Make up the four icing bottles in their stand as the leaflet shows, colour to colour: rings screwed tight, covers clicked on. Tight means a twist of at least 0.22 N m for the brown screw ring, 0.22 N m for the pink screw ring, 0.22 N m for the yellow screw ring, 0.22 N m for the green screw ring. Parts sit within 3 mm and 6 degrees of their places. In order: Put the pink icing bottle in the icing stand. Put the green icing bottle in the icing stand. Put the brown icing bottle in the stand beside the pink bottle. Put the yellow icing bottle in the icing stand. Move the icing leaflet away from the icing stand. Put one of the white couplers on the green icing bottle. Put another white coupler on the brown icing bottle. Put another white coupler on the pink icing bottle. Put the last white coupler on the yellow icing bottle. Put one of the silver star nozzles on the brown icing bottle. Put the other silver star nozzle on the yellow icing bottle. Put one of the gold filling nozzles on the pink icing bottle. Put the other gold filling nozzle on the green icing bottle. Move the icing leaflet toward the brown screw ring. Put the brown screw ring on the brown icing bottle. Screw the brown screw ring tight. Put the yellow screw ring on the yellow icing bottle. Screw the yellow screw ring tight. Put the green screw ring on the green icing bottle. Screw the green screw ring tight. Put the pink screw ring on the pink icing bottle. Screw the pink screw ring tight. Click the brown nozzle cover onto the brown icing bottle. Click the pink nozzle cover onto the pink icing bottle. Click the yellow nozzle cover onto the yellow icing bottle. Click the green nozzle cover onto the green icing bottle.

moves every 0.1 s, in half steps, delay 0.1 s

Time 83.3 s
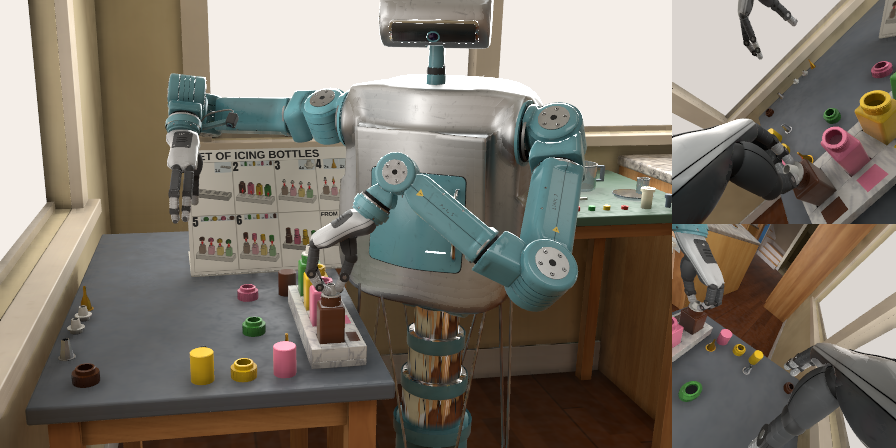C515 R430588591500600500499500400096t515488623i521606624m504606625e422559685 L495615562499600500599501516009t515464624i521439625m504443625e578603542

R507500497498500494500
R521502494496502485500
R534502488494504477500
R549502484494506467500
R562498478492508455500
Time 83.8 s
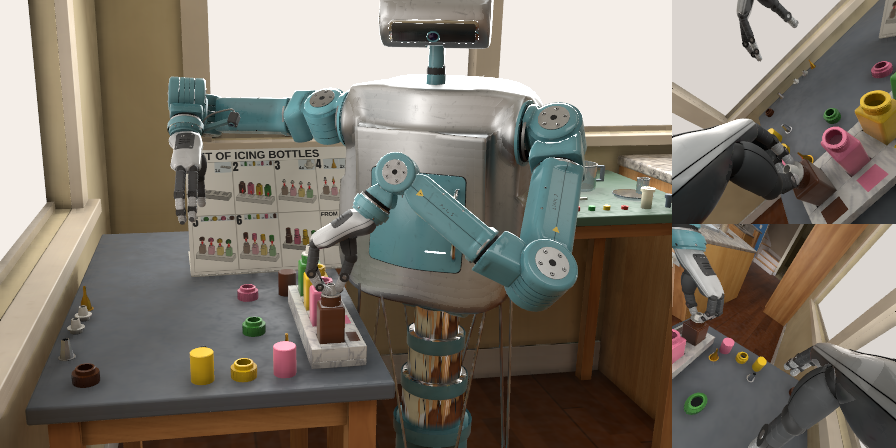C515 R436589589513599497496497400096t515488623i521606624m504606625e422559685 L495615562499600500599501516009t515464624i521439625m504443625e578603542

R571492476492512442500
R577482474491516432500
R579472474493522421500
R575462472497526410500
R563450470502530401500
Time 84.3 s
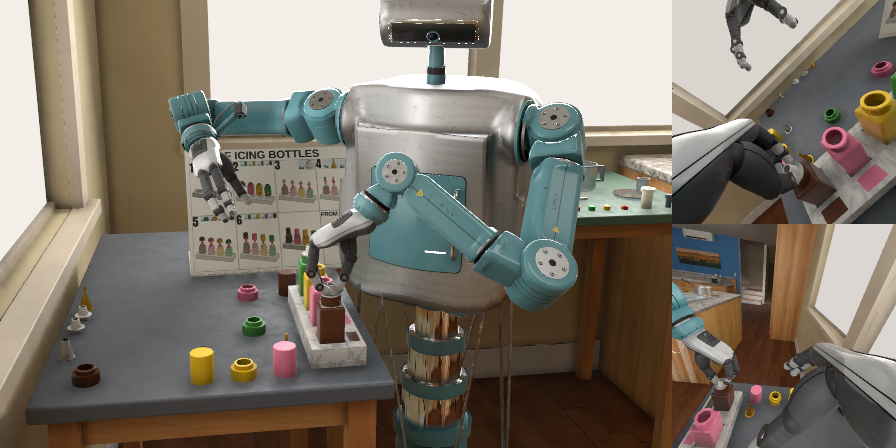C515 R458583582566573484479498402096t515488623i521606624m504606625e422562685 L495615562499600500599501516009t515464624i521439625m504443625e578603542

R544442465507536388500e503522500
R518438459514540381500
R489442458519544377500
R460450457522546374500
R436462459522546374500
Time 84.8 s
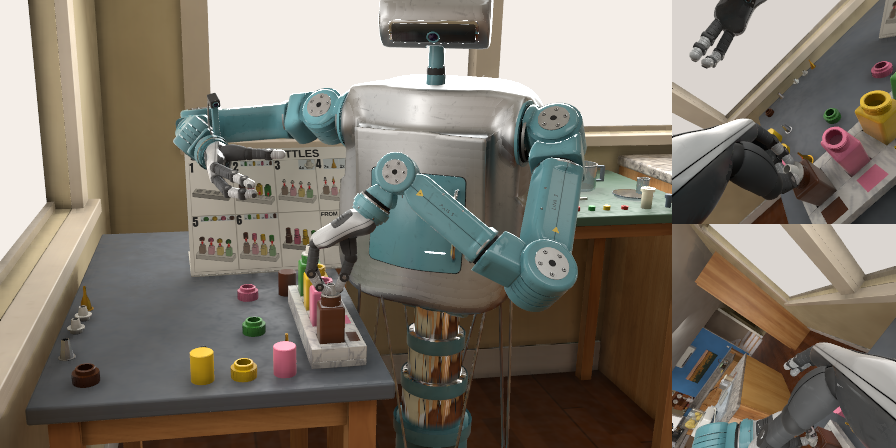C515 R462562569583475451467549419096t515488623i521606624m504606625e423567685 L495615562499600500599501516009t515464624i521439625m504443625e578603541

R419474460521546377500
R411488464522544381500
R414506470522540384500
R417528477525538387500e500520484
R426552482529536389500e500522484
